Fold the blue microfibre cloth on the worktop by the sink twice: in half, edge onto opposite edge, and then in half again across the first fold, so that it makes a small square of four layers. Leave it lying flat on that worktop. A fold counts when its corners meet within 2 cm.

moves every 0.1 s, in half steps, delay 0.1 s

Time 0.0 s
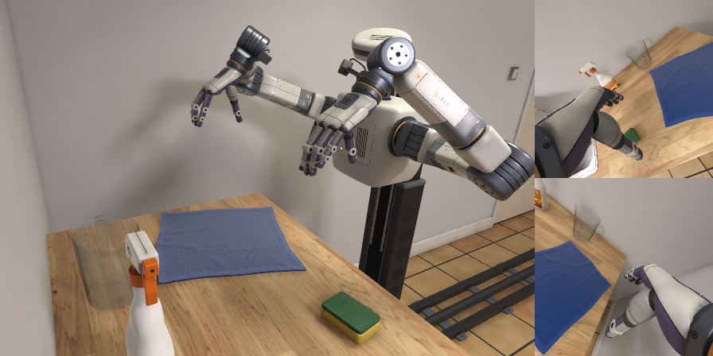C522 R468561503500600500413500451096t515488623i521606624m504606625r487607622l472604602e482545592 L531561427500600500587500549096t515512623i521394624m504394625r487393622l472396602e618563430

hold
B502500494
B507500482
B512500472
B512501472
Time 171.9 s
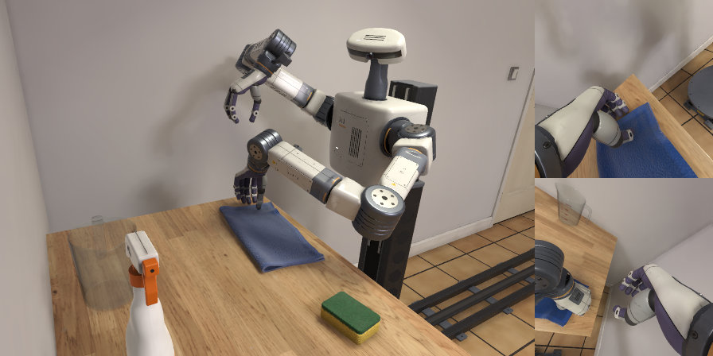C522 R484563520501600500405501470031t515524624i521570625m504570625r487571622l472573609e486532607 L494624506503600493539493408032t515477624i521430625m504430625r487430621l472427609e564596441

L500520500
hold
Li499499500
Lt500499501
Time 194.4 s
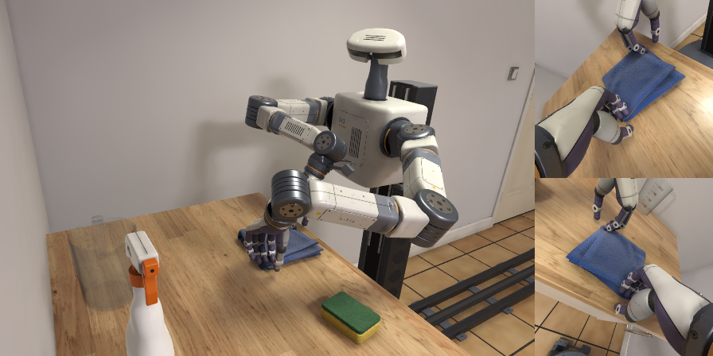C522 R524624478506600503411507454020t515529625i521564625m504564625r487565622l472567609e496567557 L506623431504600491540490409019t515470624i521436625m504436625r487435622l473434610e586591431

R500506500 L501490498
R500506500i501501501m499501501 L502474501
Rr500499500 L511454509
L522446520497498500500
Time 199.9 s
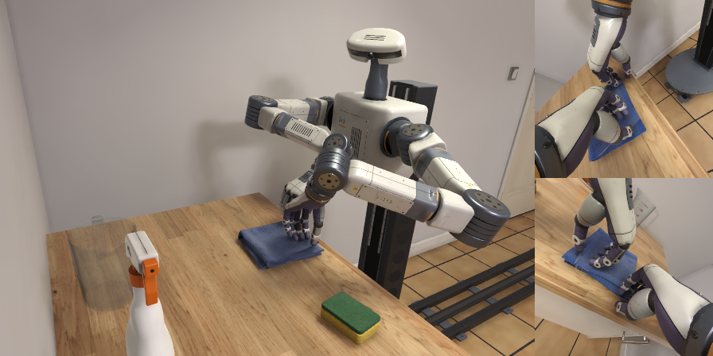C522 R524623480490599494412488453012t515533625i521560626m504561625r488561622l473563609e495568557 L528620453507599488545486412020t515471624i521436625m504436625r487435622l473434610e610590428

R500518500499500502500e498526499 L501520498e507498501
R500514500 L505514491
L507504485
Ri501500500 L508502481
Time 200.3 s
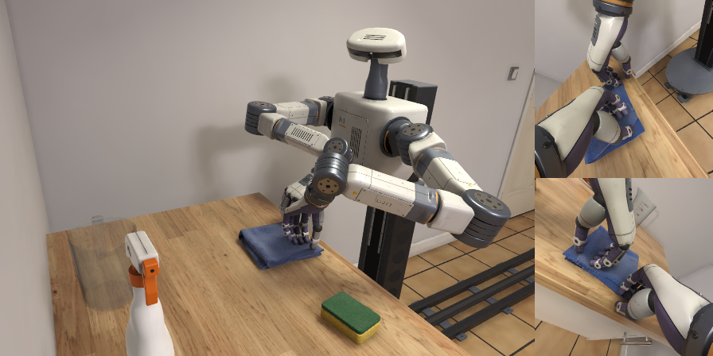C522 R524625480489599493413487453012t515533625i521560626m504560625r488561622l473563609e495571557 L529622452506599488545486412020t515471624i521435625m504435625r487435622l473434610e612589428

L509504479i501500501
L508502478
Rm500500501 L507502482i500502500
Li500504499
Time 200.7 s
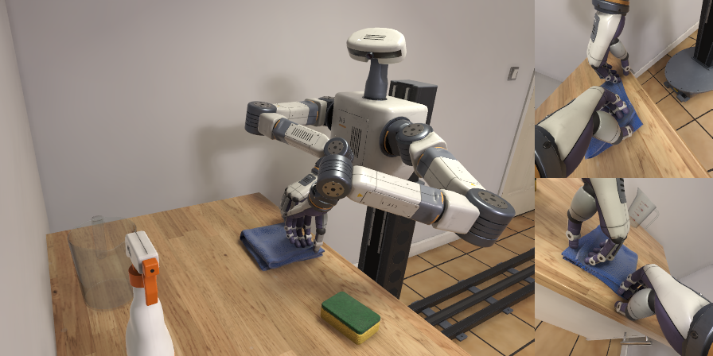C522 R524625480489599493413487453012t515533625i522560626m504560625r488561622l473563609e495571557 L530622449506599488545486412022t515471624i522433626m504435625r487435622l473434610e613589428

Li500504499m500501501
Ri499500499 Li500504499
hold
R500502500501500498500
R500492500504500495500m500501500 Li499503499m500501499
R498480499506500492500
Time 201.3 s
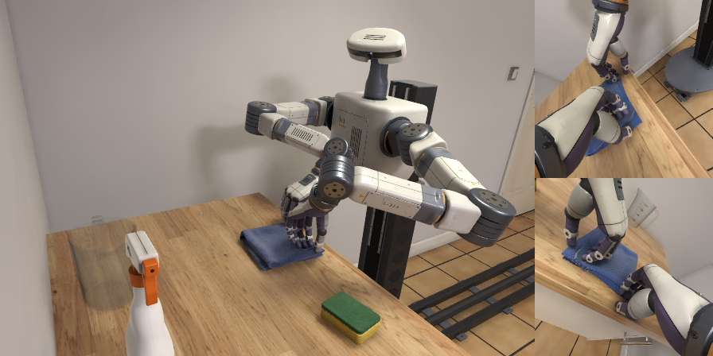C522 R524625480489599494413488453012t515533625i521560625m504560626r488561622l473563609e495571557 L530622449506599488545486412020t515471624i521436625m504435626r487435622l473434610e614589428

R496474499506500489500 Lm500501499
R494478498506500489500i500500501
R489484494504500488500 Li500499500
R485488490506500489500
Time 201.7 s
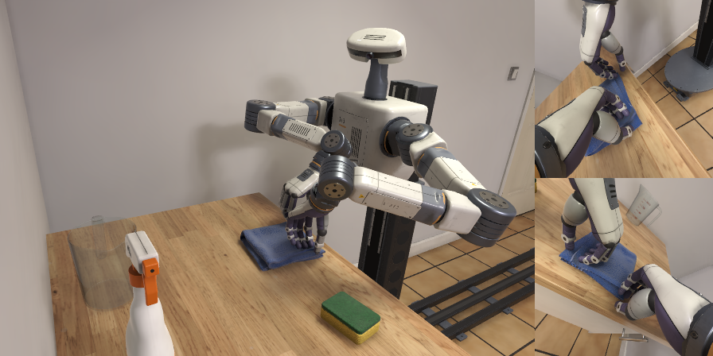C522 R523621480496600498412495453013t515533625i521561625m504561625r488561622l473563609e494570558 L530622449506599488545486412018t515471624i521438625m504436625r487435622l473434610e614589428

R477490487506500489500
R473494486506500489500 Li500498501
R473502486 Li501498501
R479512488502500494500 Li501498501
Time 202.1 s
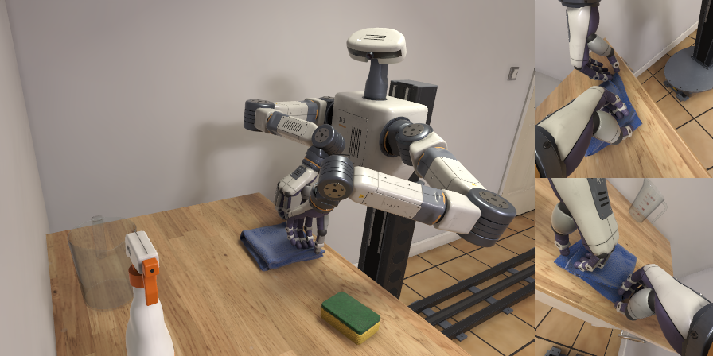C522 R519619478503600502412504453013t515533625i521560626m504561625r488561622l473563609e493570559 L530622449507599488545486412019t515471624i521437625m504436625r487435622l473434610e614589428

R488520493
R494524498 L501502498i500498501
R498518499 L503502493m500500501
R500510500 L507502485i500498500
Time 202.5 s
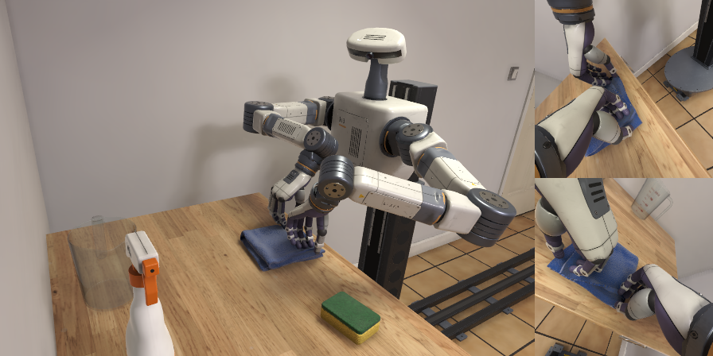C522 R517622477505600502412505453012t515533625i521559625m504561625r488561622l473563609e493571559 L531622449506599488545486412020t515471624i521436626m504436625r487435622l473434610e614588428

Ri501501500m500499500 L509502479i500498500
Ri501502500 L510502478
L510502478
R500502500 L509500479500500500500i500502499m500501499
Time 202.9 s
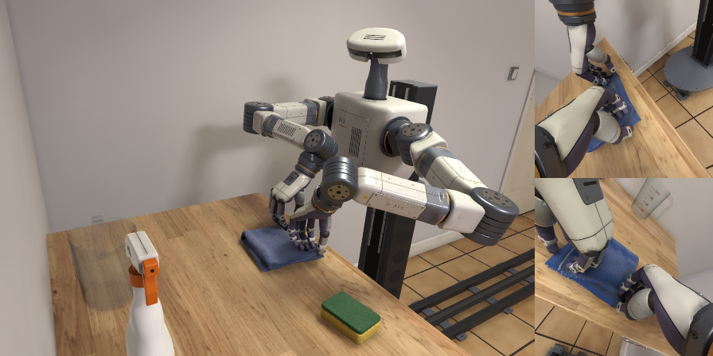C522 R517623477505600502412505453012t515533625i521559625m504560625r488561622l473563609e493572559 L532622445506599488545486412022t515471624i521433626m504435626r487435622l473434610e616588428

R500488500i500503501 L508488481502500501500i500503499
R499468502 L505472484503500503500t500501500l500499500
R497448503i500503501m500501500 L497448485507498503500
R495434506499502502500t500498500i500503501m500503500r500502500l500502500e501442508 L486430486509496505500t500503500i500499500m500498500r500497500l500497500
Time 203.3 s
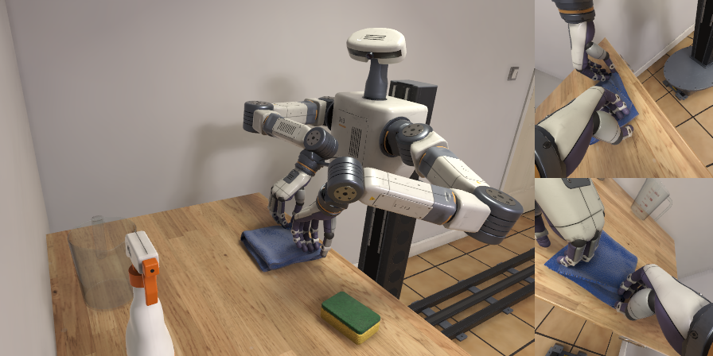C522 R517619477505600503412505453013t515533625i521561625m504560625r488561622l473563609e493569559 L533618442505599489545488412021t515471624i521435625m504435625r487435622l473433610e617587428

R489434517497504503500i500501500e497436516 L467420484511492506500t500502500i500498500
R483442525498506506500t500495500i500503500m500504500r500505500l500505500e494438523 L453422482511488506500t500503500i500496500m500496500r500496500l500496500
R479448529497508507500m500503500e493444528 L440426482511482506500
R474450526497510507500t500496500i500504500m500504500r500505500l500505500e499436527 L437434483511476506500t500503500i500497500m500497500r500497500l500497500
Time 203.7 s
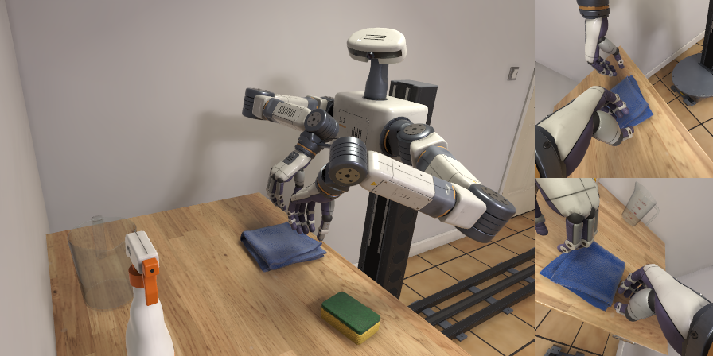C522 R515607480502600501411502455019t515530625i521564626m504564625r487564622l473566609e492557563 L527603439502600497551497414026t515474624i521433625m504432625r487432622l473430610e607585427

R471454520497510507500t500496500i500504500m500504500r500504500l500504500e500444526 L440444488511474506500
R467460512498508509500t500496500i500504500m500504500r500504500l500504500 L448456494508472506500i500498500
R471472505498506506500t500496500i500504500m500504500r500503500l500503500 L462472500505476504500i500499500m500499500
R477482500499504504500 L473484502502482504500
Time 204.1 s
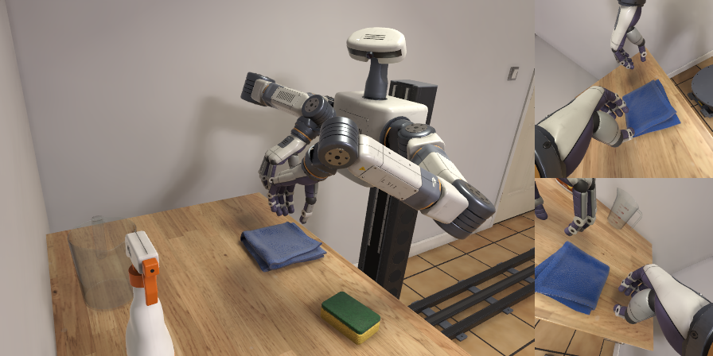C522 R509598484497600499408496461028t515525625i521568626m504569625r487569622l473571609e492548567 L516593437498600503565504424031t515476624i521430625m504430625r487429622l473428610e600584427

R488492498 L486494502
hold
hold
hold
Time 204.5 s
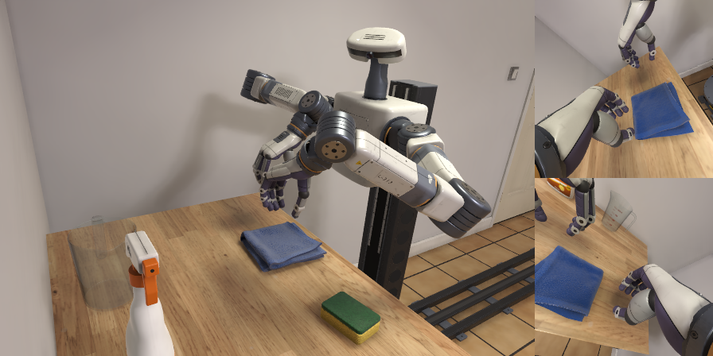C522 R506597483495600498408495462032t515523625i521571626m504571625r487571622l473572609e492548568 L513592437496600504569505428032t515476624i521430625m504430625r487429622l473428610e599584427

hold
hold
L502502501
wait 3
R512504502499500502500t500501500i500499500m500499500r500499500 L514508508500504500500t501499500m500501500r500501500l500501500
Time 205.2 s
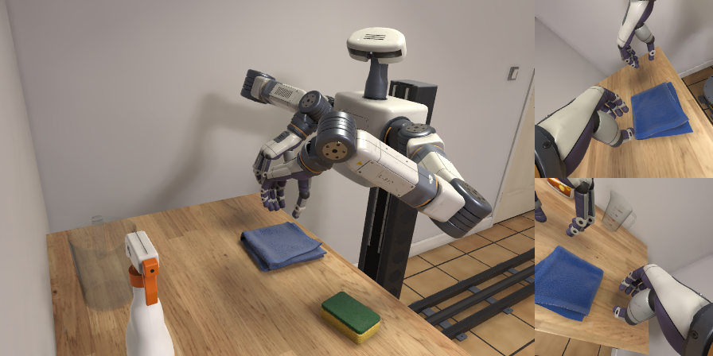C522 R507597483495600498408495462032t515523625i521571626m504571625r487571622l473572609e492548568 L513592438496600504569505428032t515476624i521430625m504430625r487429622l473428610e599584427

R523512500499498502500t500503500i500498500m500499500r500497500l500498500 L529518518498510499500r500503500l500503500
R540522499497496503500t501507499i499496499 L546532529497518497500t501494499i500502500m500502500
R548530495499494504500t500505500i500495500m500495500r500496500l500496500 L555542534497522497500t500497500i500504500m500503500r500503500l500503500
R552540493498492506500t500504499i500497499m500499500l500496500 L557556538495524496500t500495499i500502500m500502500
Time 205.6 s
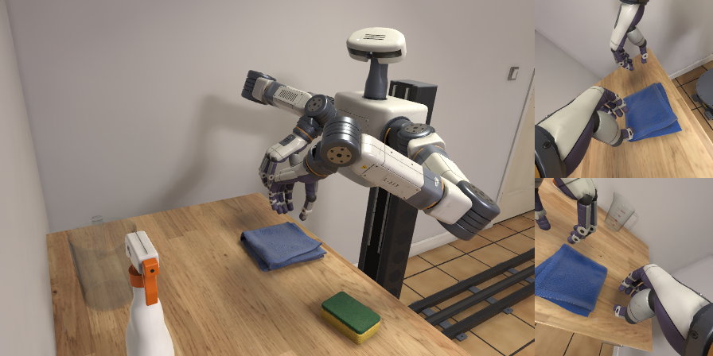C522 R513600483494600497409493460024t515528624i521567625m504569625r487567622l473570609e494549565 L521597442498600502562503421026t516472624i521431625m504432625r487432622l472430610e606585427

R550548489498492506500t500508498i500495499m500498499r500495500l500494500 L555566534495524496500t499500500i500502500m500502500
R548556485497492507500t500503500i500496500m500495500r500495500l500495500 L549572529495524496500t500495499i500502499m500502499
R543558481497492507500m500495501l500496500e517540463 L542576524495522496500t500502501i500499500m500501500e544500502
R533552481498492506500t500500501i500497500m500496500e512544469 L530572517497514497500i500500501
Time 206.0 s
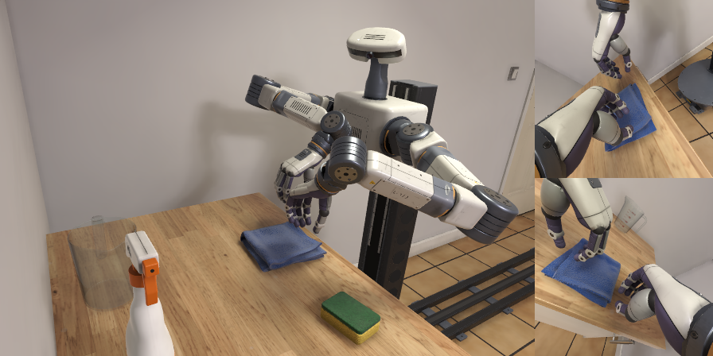C522 R523612480488599494412487454015t515532624i521562625m504563626r487562622l472564609e497553558 L531613449501600498547498412022t515471624i521433625m504434625r487433622l472431610e616587428

R521540486t500499500i500499500m500500499r500499500e505550478 L517560508498508499500i500500501
R509526492t500506498i500496499m500498499e499540489 L505544504t500501500
R505516497t500502499i500499500m500499500e497534495 L500532500
R503508497t501508498i500497499m500497500 L498522499
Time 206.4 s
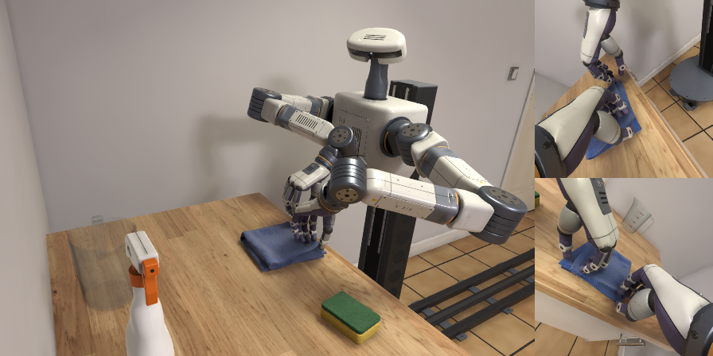C522 R525617478488599494413487453010t515536623i521559625m504562625r487561622l472563609e498561555 L533621450501600498545498411024t515473624i521434626m504434625r487433622l472431610e619587428

R501506498t501512496i499495498m500496499 L500518500
Rt501512496i499494498 L500510500
R500502500
Rt499489504i501505502m500502501
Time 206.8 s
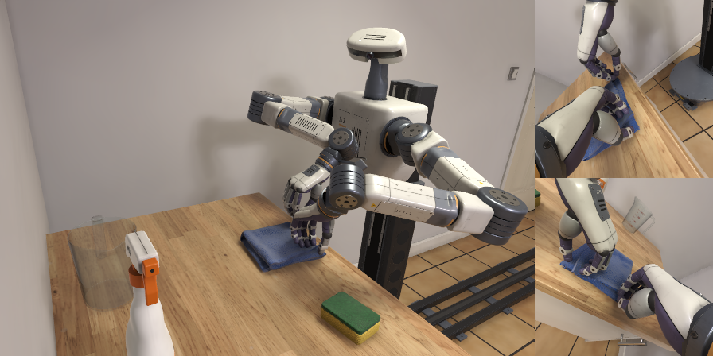C522 R525617478488599494413486453000t516545620i520556624m504558624r487561622l472563609e498562555 L532623450501600498545498411024t515472624i521434626m504434625r487433622l472431610e619587428

hold
Lm500499500
Lt500495500i500506500m500505500r500505500l500506500
L497502503
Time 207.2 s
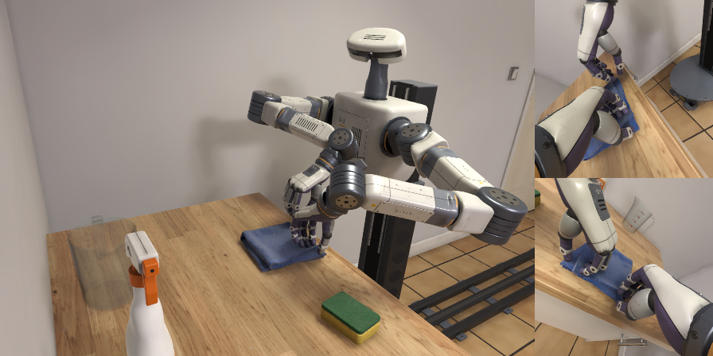C522 R525617478488599494413486453012t515534624i521560625m504560625r487561622l472563609e498562555 L533623450500600498545498411022t515472624i521435626m504435625r487434622l472433610e620587428

L496502505t500495500i500506500r500505500l500506500
L498504506t500495500i500506500m500505500r500505500l500506500
L498502506t500495500i500506500r500505500l500506500
L498502506t500495500i500507500m500504501r500505500l500506500
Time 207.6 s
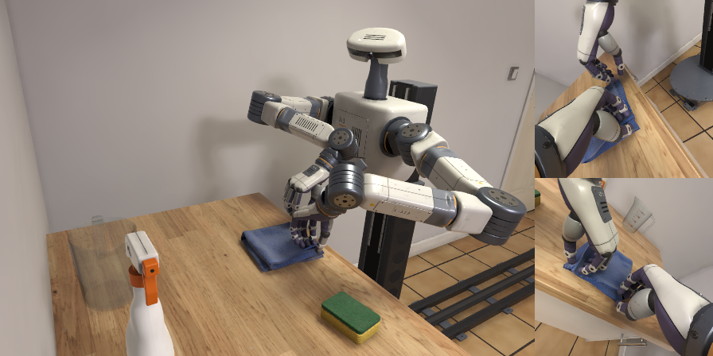C522 R525617478488599494413486453012t515534624i521560625m504560625r487561622l472563609e498562555 L532623451500600498545498411008t515465625i521443626m504442625r487442622l472442610e619588428

L496502505t500495499i500507499m500505500r500506500l500506499
L496504505t500494500i500507499m500505500r500506500l500506499
L498502506t500493500i500507499m500505500r500506500l500506500
L498502506t500498499i500507498m500505500r500506500
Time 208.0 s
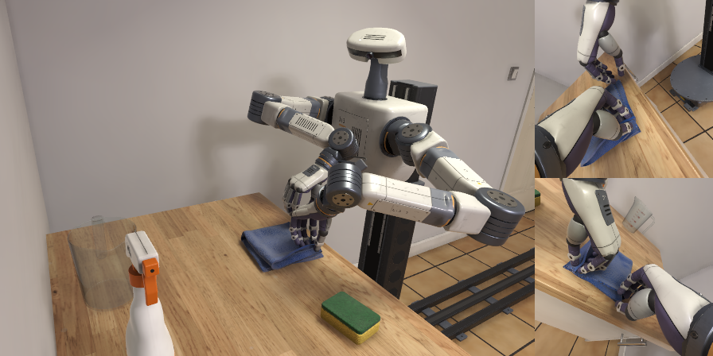C522 R525617478488599494413486453012t515534624i521560625m504560625r487561622l472563609e498562555 L531623452501600498545498411003t515465626i522448626m504446626r487448622l472448609e618588428

Lm500506499r500506500
Lt500495498i499503499m500504499
Lt501483496i499505498m500501499
Lt502476494i499507497m500502498
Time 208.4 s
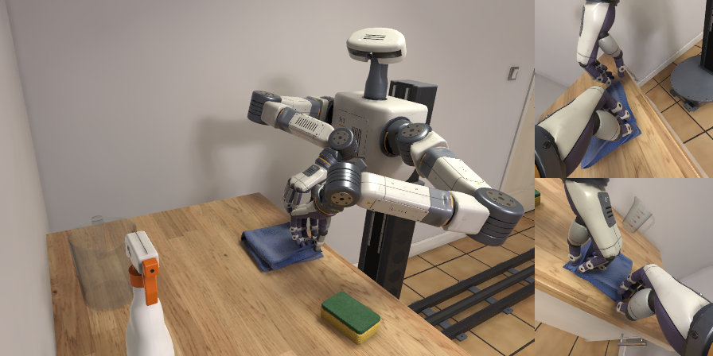C522 R525617478488599494413486453012t515534624i521560625m504560625r487561622l472563609e498562555 L531623452501600498545498411002t515468626i521451625m504450625r487453622l472451610e618588428

Lt502473492i499510496m501503498
Lt502474491
Lt502474491i498511495m501504498
hold
L500500500504500501500
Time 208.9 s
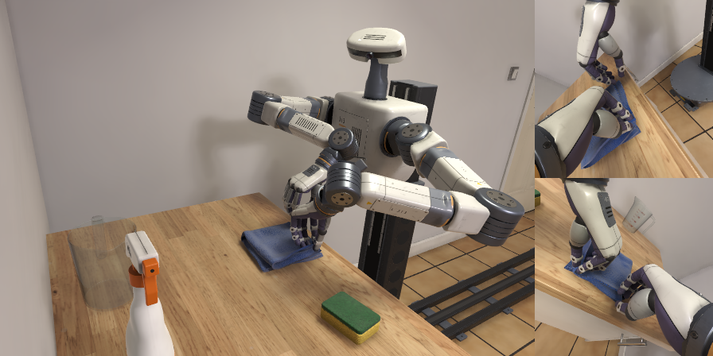C522 R525617478488599494413486453012t515534624i521560625m504560625r487561622l472563609e498562555 L531623452501600498545498411000t515464626i523450626m505450625r487453622l472451610e618588428

L500498500509500502500
L498496499512500504500
L498496499513500506500
L500496500512498507500
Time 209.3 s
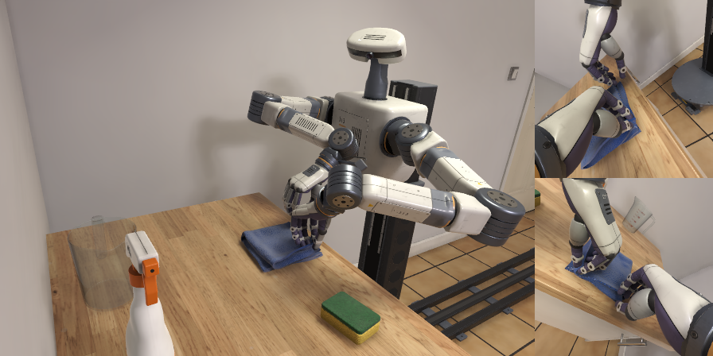C522 R525617478488599494413486453012t515534624i521560625m504560625r487561622l472563609e498562555 L531622452498600503545504411000t515463626i523449626m505449625r487453622l472451610e619588428

L500494500512498507500
L500494500513500506500
L498494499513500506500
L500494500513500506500
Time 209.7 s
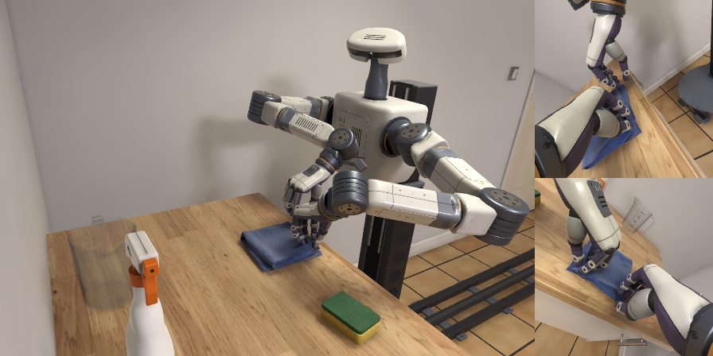C522 R525617478488599494413486453012t515534624i521560625m504560625r487561622l472563609e498562555 L531621453494599512545513412000t515463626i524449626m505449625r487453622l472451610e621588429

L500494500512500507500
L500496500512500507500
L501496498511500506500
hold
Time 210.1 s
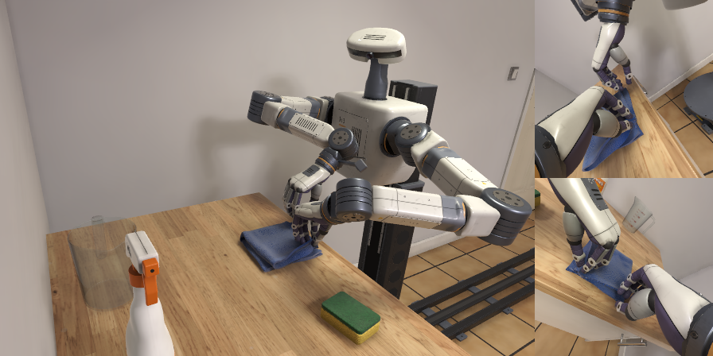C522 R525617478488599494413486453012t515534624i521560625m504560625r487561622l472563609e498562555 L531620453489597521545523414000t515462626i524448626m505448626r487453622l472451610e623588429

L500498500
hold
hold
hold
L500502500497500497500
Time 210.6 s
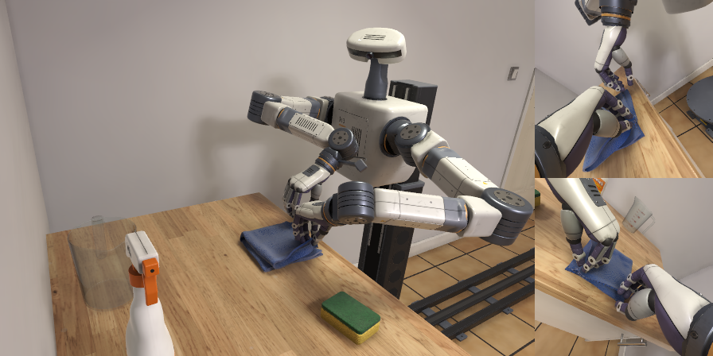C522 R525617478488599494413486453012t515534624i521560625m504560625r487561622l472563609e498562555 L531619453489597521544524414000t515462626i524448626m505448626r487453622l472451610e623588429

L500506500493500497500
L499506502491500495500
L499506502491500495500
L499506502491500495500
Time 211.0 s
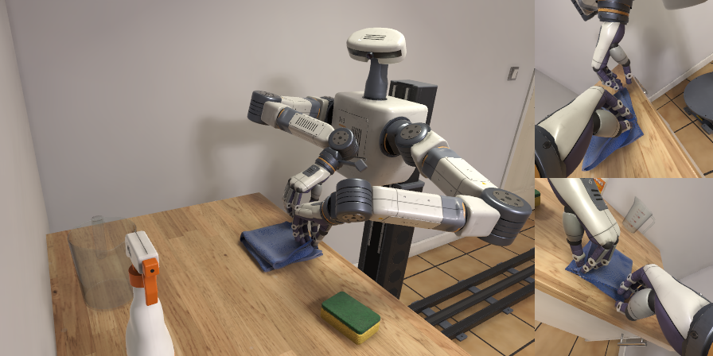C522 R525617478488599494413486453012t515534624i521560625m504560625r487561622l472563609e498562555 L531621453492598516545518413000t515462626i524448626m505448626r487453622l472451610e622588429

L500506500491500495500
L502506501491500495500
L502508501491500495500
L500508503491500495500
